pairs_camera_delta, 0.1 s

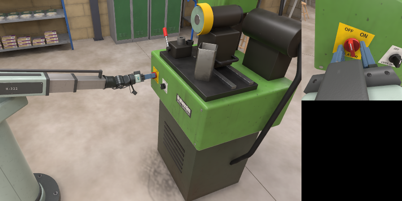R 9 -159 1421, 93 -21 30, 32 7 -94, 41. Camera 1494, 1 -81 -59

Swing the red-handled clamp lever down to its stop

position x=+0 y=+0 z=+0 grip=+7
